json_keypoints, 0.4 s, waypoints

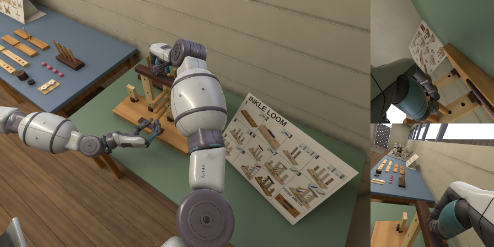R 800 413 1084, -11 34 -94, 24 92 30, 0, tips 18 57 150, 26 67 156, 9 56 79. L 695 326 917, 96 29 -1, -29 96 0, 4, tips 22 -45 153, 33 -64 153, 9 -74 154. Base. Camera 479 -179 1637, 36 46 -81, 77 -64 -3
{"right": {"points": [813.7, 372.5, 1196.5, 798.1, 403.5, 1081.2, 802.9, 422.0, 1087.3], "thumb": [18.5, 57.4, 150.2], "index": [25.5, 67.2, 155.9], "middle": [8.6, 55.5, 78.8]}, "left": {"points": [580.5, 290.5, 917.5, 691.7, 337.2, 916.7, 698.7, 314.4, 916.6], "thumb": [21.7, -44.8, 152.5], "index": [33.4, -63.7, 153.4], "middle": [9.0, -74.3, 154.5]}, "base": [0.0, 0.0, 0.000]}

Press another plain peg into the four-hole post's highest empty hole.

{"right": {"points": [816.7, 378.7, 1177.1, 802.0, 408.3, 1061.3, 806.7, 426.8, 1067.1], "thumb": [24.5, 77.9, 141.2], "index": [30.4, 36.1, 141.9], "middle": [8.6, 55.6, 78.7]}, "left": {"points": [588.5, 294.2, 912.3, 700.0, 339.4, 910.3, 706.0, 320.3, 910.3], "thumb": [19.8, -59.1, 147.5], "index": [32.4, -62.4, 152.1], "middle": [8.0, -61.8, 148.6]}, "base": [0.2, -0.3, 0.000]}
